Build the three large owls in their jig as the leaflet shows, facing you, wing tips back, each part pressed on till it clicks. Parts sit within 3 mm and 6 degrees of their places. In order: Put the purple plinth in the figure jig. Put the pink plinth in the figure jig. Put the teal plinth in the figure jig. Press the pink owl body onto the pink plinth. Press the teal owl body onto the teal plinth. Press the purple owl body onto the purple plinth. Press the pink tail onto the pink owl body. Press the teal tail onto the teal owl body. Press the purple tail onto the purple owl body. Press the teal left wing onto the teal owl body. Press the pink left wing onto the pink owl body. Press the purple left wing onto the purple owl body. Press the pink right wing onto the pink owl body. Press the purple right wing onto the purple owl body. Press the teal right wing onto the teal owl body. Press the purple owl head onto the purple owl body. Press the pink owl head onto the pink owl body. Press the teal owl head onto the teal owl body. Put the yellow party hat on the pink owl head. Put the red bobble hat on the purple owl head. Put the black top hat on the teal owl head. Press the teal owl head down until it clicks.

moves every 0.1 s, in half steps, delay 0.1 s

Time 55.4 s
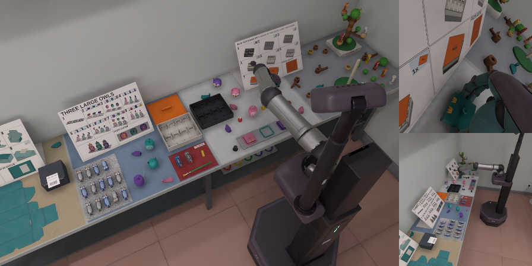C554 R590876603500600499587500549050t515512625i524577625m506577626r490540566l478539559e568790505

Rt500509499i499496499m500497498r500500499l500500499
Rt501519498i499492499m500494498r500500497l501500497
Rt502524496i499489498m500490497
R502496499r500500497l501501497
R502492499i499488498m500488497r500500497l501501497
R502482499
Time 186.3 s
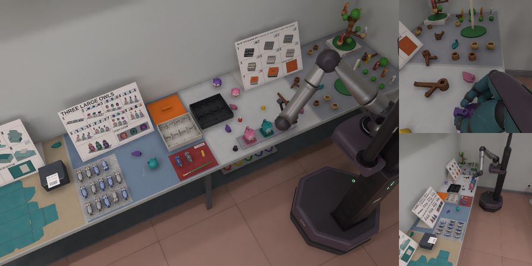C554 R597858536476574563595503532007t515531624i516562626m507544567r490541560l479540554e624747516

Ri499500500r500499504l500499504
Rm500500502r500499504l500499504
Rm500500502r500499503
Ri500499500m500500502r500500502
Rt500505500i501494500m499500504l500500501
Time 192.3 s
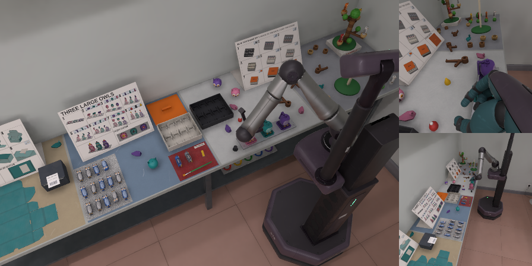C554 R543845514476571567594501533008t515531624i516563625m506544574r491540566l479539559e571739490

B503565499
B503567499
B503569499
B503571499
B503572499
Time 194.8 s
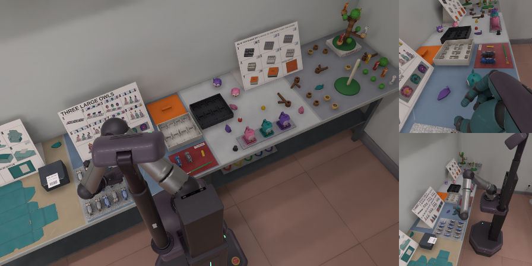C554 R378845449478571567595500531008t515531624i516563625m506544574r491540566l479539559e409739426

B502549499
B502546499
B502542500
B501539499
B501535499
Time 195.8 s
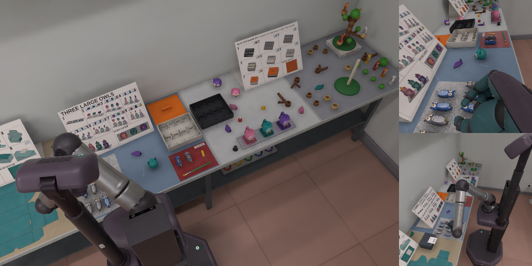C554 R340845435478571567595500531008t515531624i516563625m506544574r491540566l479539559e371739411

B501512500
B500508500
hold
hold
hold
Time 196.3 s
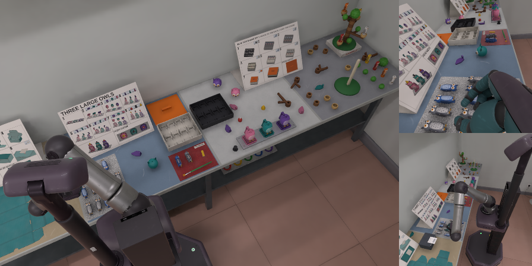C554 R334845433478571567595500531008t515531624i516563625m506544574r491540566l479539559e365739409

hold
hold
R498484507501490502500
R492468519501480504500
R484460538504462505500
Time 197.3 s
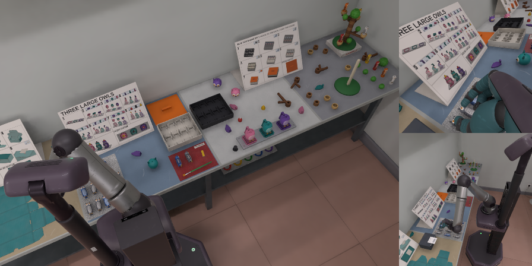C554 R326837446449568553570497571008t515531624i516563625m506544574r491540566l479539559e376730410

R456488576519424475500
R454490577521428468500
R454490577521430463500
R453492576523434459500
R453492576522436454500
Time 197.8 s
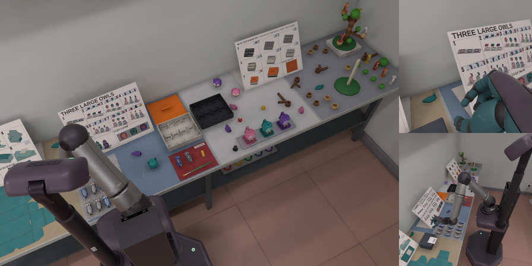C554 R316836460442573536529478593008t515531624i516563625m506544574r491540566l479539559e380729413

R452494574523438451500
R452494574522438447500
R452494574520440445500
R450496573520440445500
R449496571518442445500
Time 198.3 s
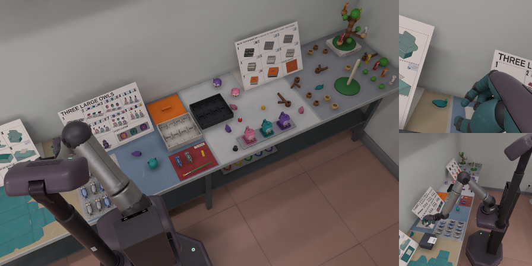C554 R305836476460588525472463589008t515531624i516563625m506544574r491540566l479539559e382729416

R451498570516440446500
R451500570516440446500
R452502569515438448500
R449504568513438449500
R449506568510436451500
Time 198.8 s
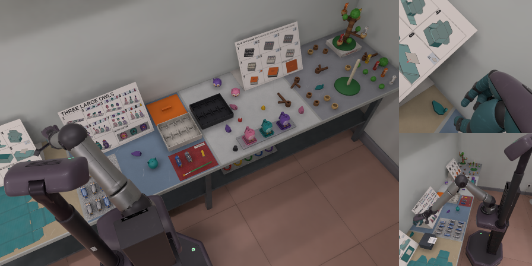C554 R297837488483596523430472566008t515531624i516563625m506544574r491540566l479539559e377734417

R451510567508434455500
R456518563506436459500
R464522557504440466500
R472528545501452476500
R482530532502466486500
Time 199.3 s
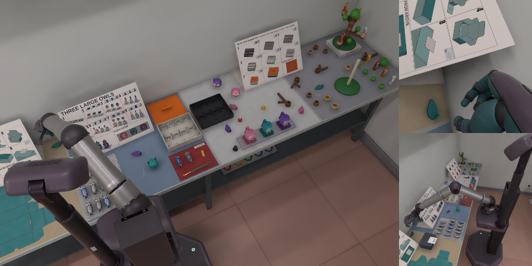C554 R287840501503597525404495528008t515531624i516563625m506544574r491540566l479539559e371749428

R492524519501480494500
hold
hold
hold
R502498499500500500500
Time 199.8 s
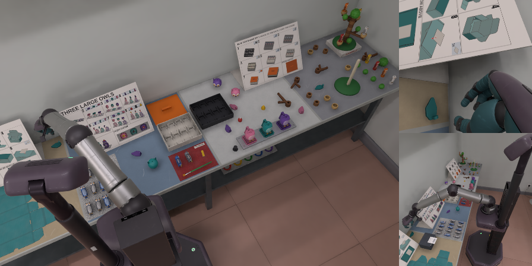C554 R286844505504597526401500516008t515531624i516563625m506544574r491540566l479539559e370758434

hold
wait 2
R513498477
R524498453
R536498426
R543496410
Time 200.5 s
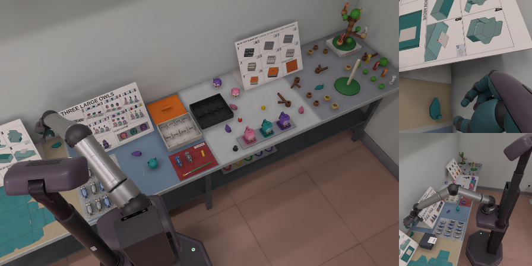C554 R287844501504597526401500516008t515531624i516563625m506544574r491540566l479539559e371755433

R540498415
R535498431
R522498457
hold
hold
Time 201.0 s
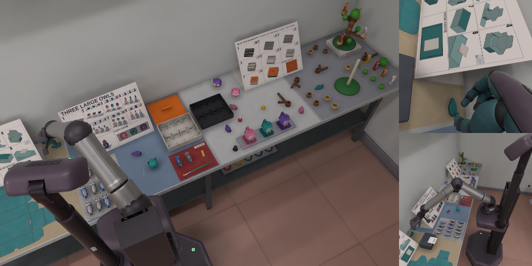C554 R294844487504597526401500516008t515531624i516563625m506544574r491540566l479539559e376743428

R503498498
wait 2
B500504500
B499515502
B498531504
B496545505
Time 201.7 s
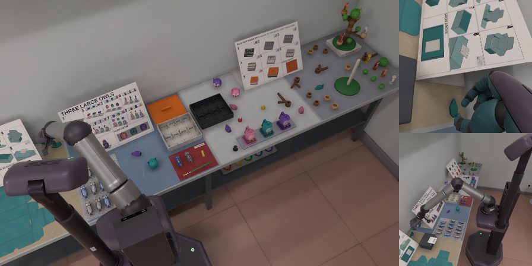C554 R291844485504597525401500516008t515531624i516563625m506544574r491540566l479539559e371742424

B496553506
B496553506
B497546505
B498534504
B499518502
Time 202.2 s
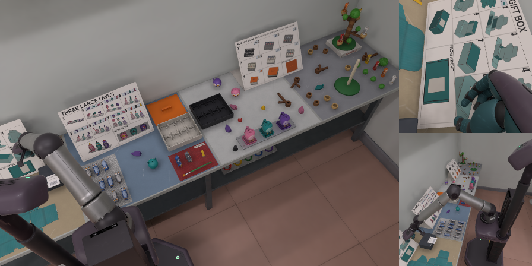C554 R265844469504597526401500514008t515531624i516563625m506544574r491540566l479539559e348742411

hold
hold
hold
hold
hold
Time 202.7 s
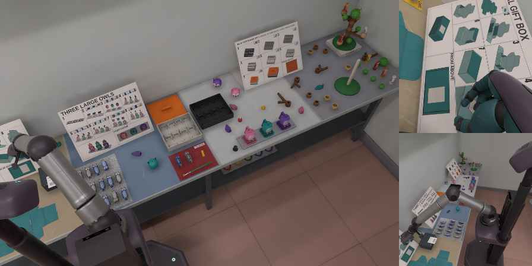C554 R264844469503597526401500514008t515531624i516563625m506544574r491540566l479539559e347742411

hold
hold
R512498498502512506500
R520498499503524513500
R532498498503542523500
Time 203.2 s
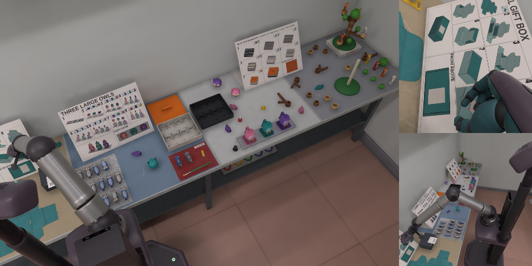C554 R264844468502596526402497518008t515531624i516563625m506544574r491540566l479539559e347741410

R541498500502554532500
R548498503500562538500
R553500506499566544500
R553500512496566549500
R552500515493566552500
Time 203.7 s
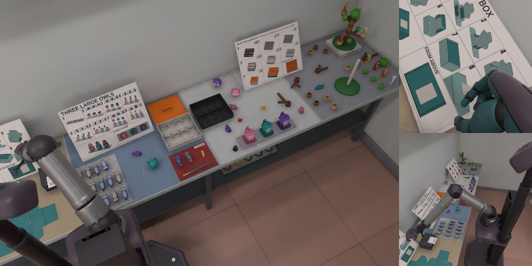C554 R272844469487595528421474556008t515531624i516563625m506544574r491540566l479539559e352736409

R549498520490564554500
R546500525485564555500
R543500535480564555500
R539502543475562553500
R537502553473564550500
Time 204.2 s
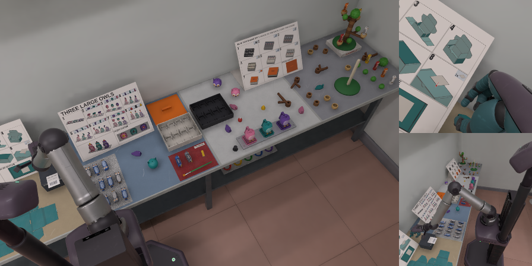C554 R279844474467590528463460584008t515531624i516563625m506544574r491540566l479539559e358738416

R532504559473564547500
R526506568470566542500
R523508574469568538500
R518512580466570532500
R514518586469572525500e483550526
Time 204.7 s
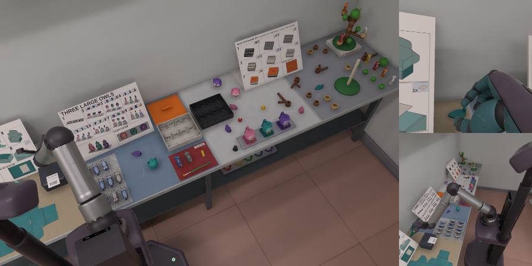C554 R284846489452583529521478595008t515531624i516563625m506544574r491540566l479539559e359745423

R508528591471572518500
R507540592472572512500
R503556584475568504500
R503570572480560501500
R503576549486542498500
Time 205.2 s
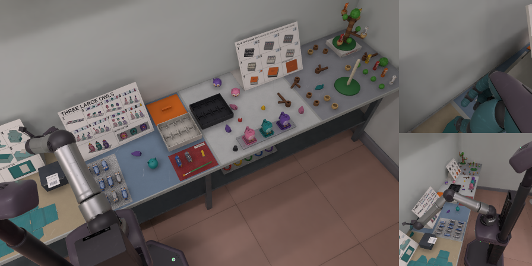C554 R285853506460585535562497579008t515531624i516563625m506544574r491540566l479539559e354758428

R505570529492526499500
R506546513
R504524505500506500500
hold
hold
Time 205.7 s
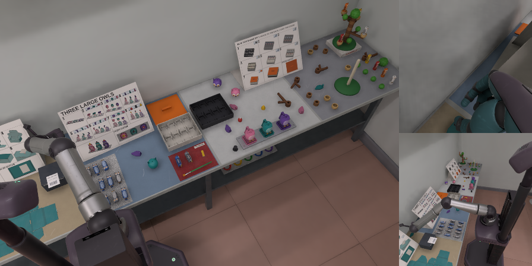C554 R286864511466587536573500568008t515531624i516563625m506544574r491540566l479539559e348775431

hold
hold
R503512500
R506526501
R506534501
R503530500
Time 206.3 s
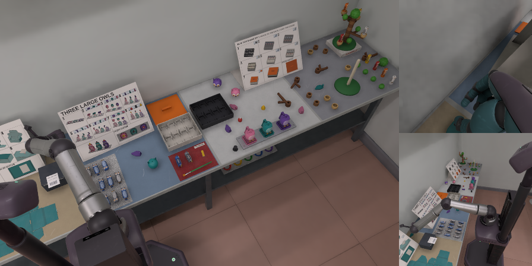C554 R286868512466587537573500568008t515531624i516563625m506544574r491540566l479539559e348777431

R502526499
R502522499
R503522498
R504520499
R502514499
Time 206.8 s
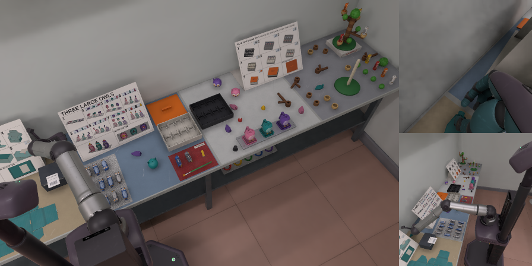C554 R286873512466587537573500568008t515531624i516563625m506544574r491540566l479539559e347781432

hold
R502502499
hold
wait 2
Rt500505500i500497500
hold
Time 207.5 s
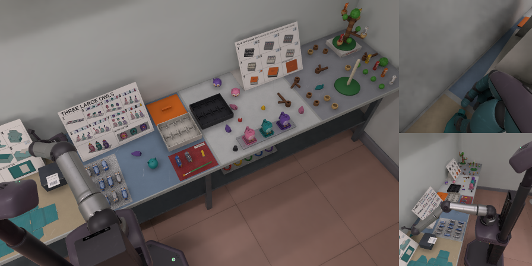C554 R286874512466587537573500568008t515531624i516563625m506544574r491540566l479539559e346782432

Rt500505500i500497500
Rt499504500i500496500
Rt499504500
Rt500504500i501496500
Rt500505500i500496500
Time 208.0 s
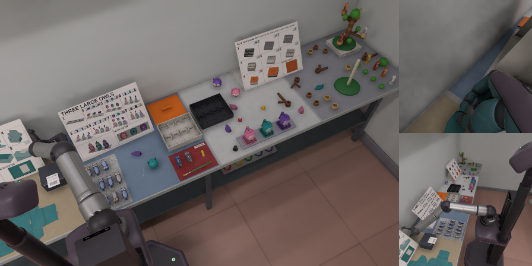C554 R286874512466587537573500568000t515538625i516558625m506544574r491540566l479539559e346782432

Rt500501500i500498500
Rt501505498i501495498r499500499
Rt501511496i502490496m500500497r499500497l500500498
Rt501515494i502487495l500500497
R502494499t501514495i502488495m500500497r500500497
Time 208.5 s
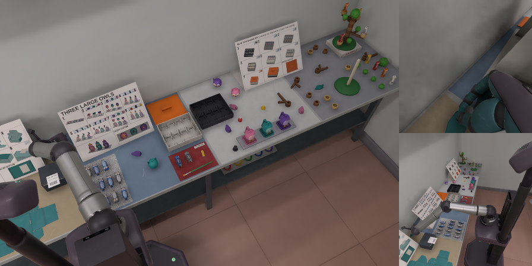C554 R286874512466587537573500568000t515540624i516556625m506544572r490540565l479539558e346782432

R502490499i502487495m500500497r500500497l501501497
R502482499t502513495m500500497r500500497
R503472500t503513495m500500497r500500497l501501498
R503460500m500500497r500501497l500500498
R503450500
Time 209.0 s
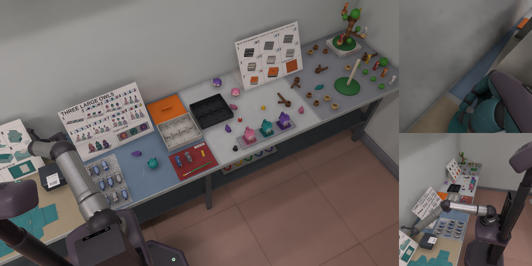C554 R286871512466587537573500568000t514540624i516556625m506544568r490540560l479540554e347779432

R503448498i502488495m500500497r500501497l500500498
R503454498
Rm500500497r500501498l500501498
R503484500
hold
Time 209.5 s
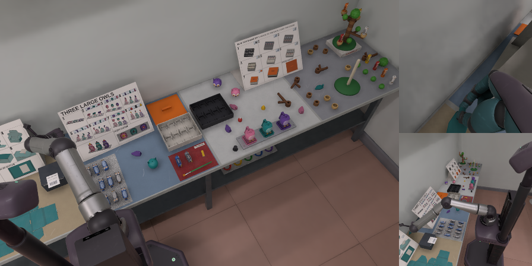C554 R286863512466587537573500568000t515540624i516556625m507544564r490541557l478541552e349774431

Rm500501499r500501499l500501499
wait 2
R503472498
R503444495
R507406492
R509382485
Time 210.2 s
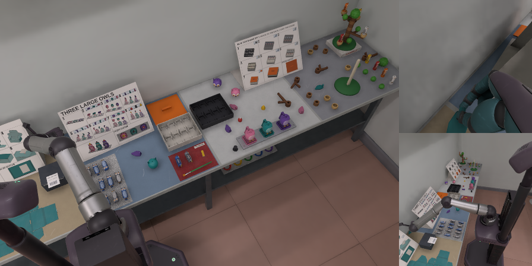C554 R286858512466587537573500568000t515540624i516556625m507545563r490542556l478542550e350769431

R515368470
R523368451
R537390422
R549420397
R556456387e541400449
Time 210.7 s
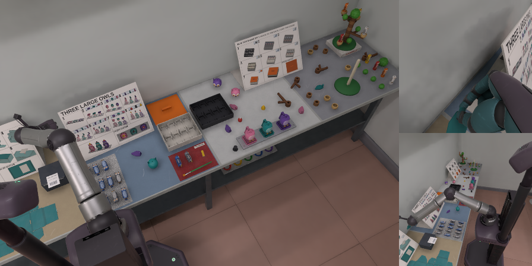C554 R289836505466586537573500568000t515540624i516556625m507545563r490542556l478542550e357752427

R554480388
R545494408
R534500430
R522500460499500498500
R512500480
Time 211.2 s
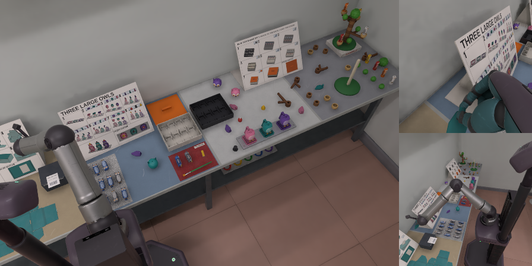C554 R298830485466586537573500568000t515540624i516556625m507545563r490542556l478542550e364736418

hold
hold
hold
hold
B500497500
B499492500
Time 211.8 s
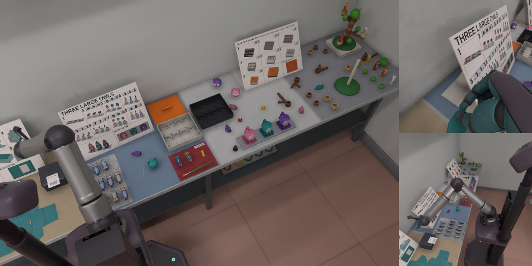C554 R300830482466587537573500568000t515540624i516556625m507545563r490542556l478542550e365735417

B498485500
B496479500
B495472500
R503498498 B495467500
B495462500
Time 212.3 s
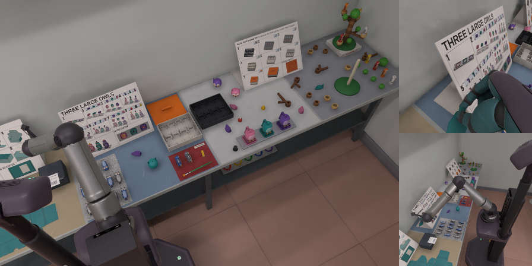C554 R312830486466587537573500568000t515540624i516556625m507545563r490542556l478542550e377735420

B494457500
B492451500
B491447500
B491443500
B491439500
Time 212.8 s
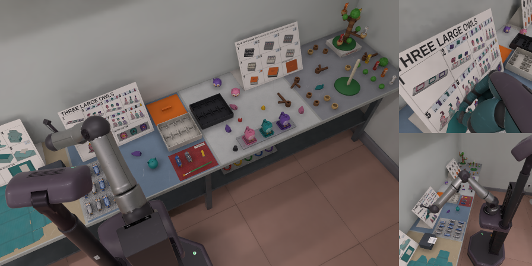C554 R334830492466587537573500568000t515540624i516556625m507545563r490542556l478542550e396735426

B490435500
B490432500
B489429500
B489427500
B488426500
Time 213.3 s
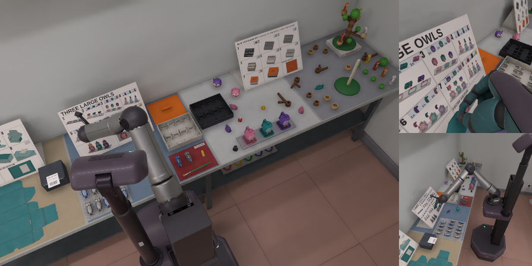C554 R371830503466587537573500568000t515540624i516556625m507545563r490542556l478542550e436735438

Rt504513495r499501500 B488425500
B488424499
B489424499
B489425500
B489426500
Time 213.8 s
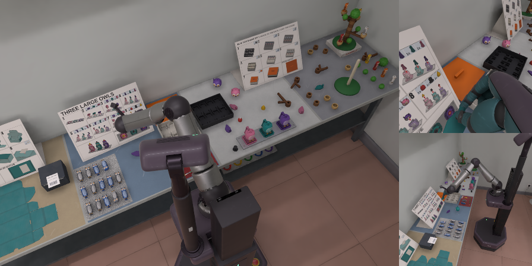C554 R406830513466587537573500568000t517540624i516556625m507545563r490543556l478542550e467735447

Rt501513495 B489427500
B489429500
B489431500
B490434500
B490438500
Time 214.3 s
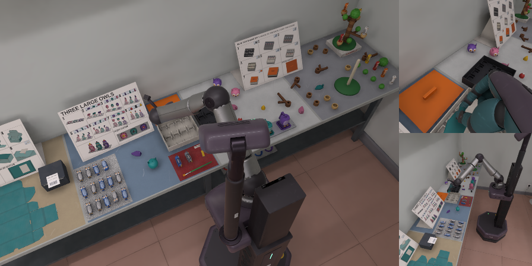C554 R446830524466587537573500568000t516540624i516556625m507545563r490543556l478542550e511735459

B491442500
B492446500
B493450500
B493455500
B493460500
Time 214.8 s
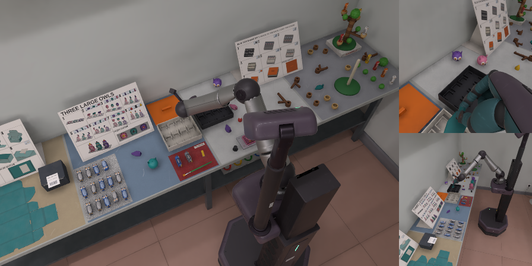C554 R471830532466587537573500568000t516540624i516556625m507545563r490543556l478542550e533735466

B494466500
Rt500513495 B496472500
B497477500
B498483500
B498490500
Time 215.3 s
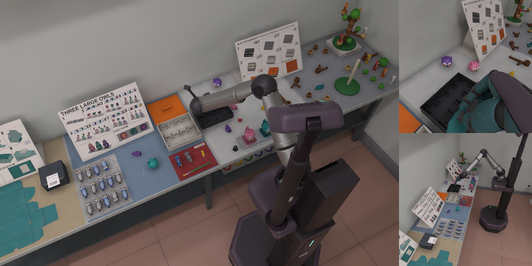C554 R486830536466587537573500568000t514541624i516556625m507545563r490543556l478542550e550735470

hold
hold
hold
Rt503512496
hold
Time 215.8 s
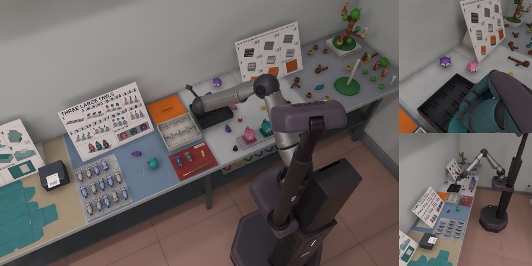C554 R487830536466587537573500568000t514541624i516556625m507545563r490543556l478542550e552735471

hold
hold
R515498483500508500500
R531498465498518501500
R551498439498530504500
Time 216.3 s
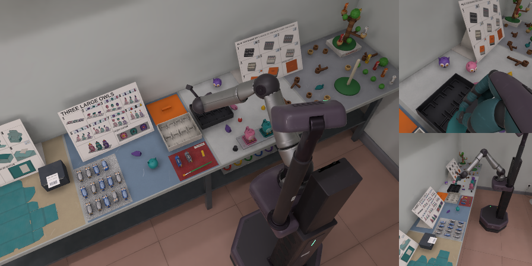C554 R488830535467587537575500566000t515540624i516555625m507545563r490543556l478542550e552735471

R567502421498540504500
R576520409498544504500
R576546409498546504500
R566582422498540504500
R551612442498532501500
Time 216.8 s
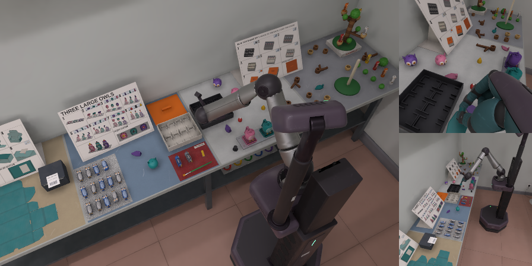C554 R503836518476586545591504541000t515540624i516555625m507545563r490543556l478542550e552731467

R536634461498520501500
R526642474500514500500
R515636483
R510624490
R506598495
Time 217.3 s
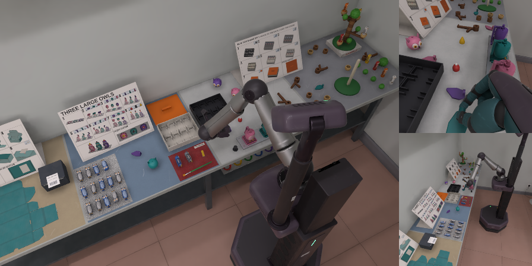C554 R508861513481586547595504532000t515540624i516555625m507545563r490543556l478542550e542743473

R505574496
R503542498498500501500
R502520499
hold
hold
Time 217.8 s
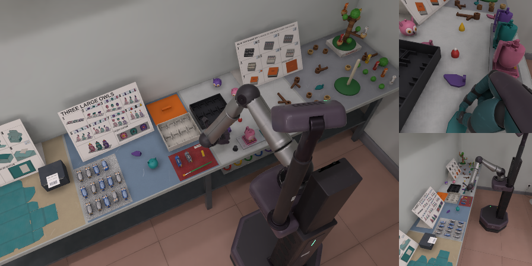C554 R508873513481586546595504532000t515540624i516555625m507545563r490543556l478542550e537754477

hold
Rt502510497i501491497
Rt501503499i501497499
Rt500499500i500501500
Rt500497500i500503500
Rt500495500i499505500
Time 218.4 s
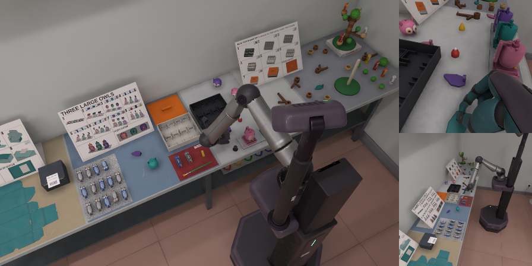C554 R508873513481586546595504532000t515538624i516557625m507545563r490543556l478542550e537754477

Rt500491500i499508500m500499505r500498503l500498504
Ri499506500m500499504r500499503l500499503
Rt500495500i499503500m500499507r500498507l501498506
R502496499m500500504r500500504l501499503
R502478499m500501504r500500503
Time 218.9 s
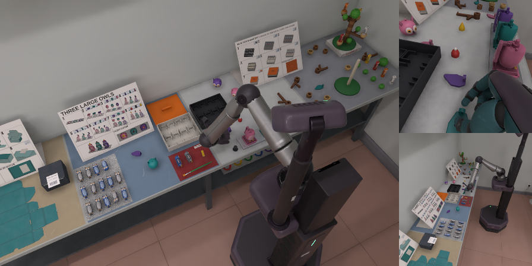C554 R508873513481586546595504532010t515529624i515564625m507544569r490541562l478539556e537754477

R502454499m500500502r500500502l500500502
R503424500m499500502
R504402499m499500502r500500502
R503392500m500500502r500500502l501500502
R503394498m500500502
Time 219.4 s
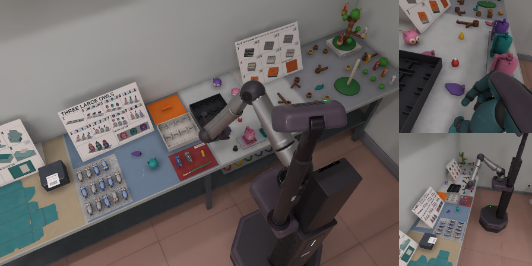C554 R508861513481586546595504532010t515529624i515565625m506544572r490541564l478539558e541746474

R502412499r500499501
R502434499m500500501
R503460500
hold
hold
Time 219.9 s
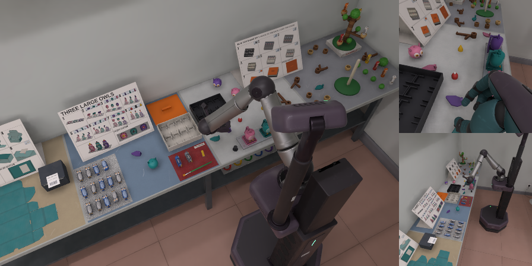C554 R508847513481586546595504531010t515529624i515564625m506544574r490540566l479539559e548735469

hold
hold
B501498500
B502490500
B504479500
B507467500
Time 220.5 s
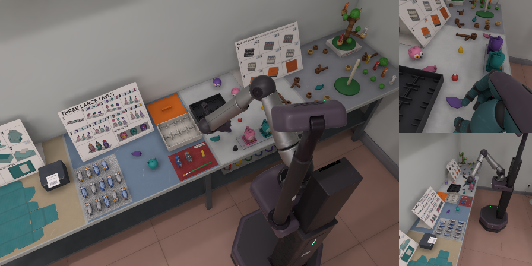C554 R509846514481586546595504532010t515529624i515564625m506544574r490540566l479539559e549735470

B509458501
B511449501
B512442501
B514437500
B514434501
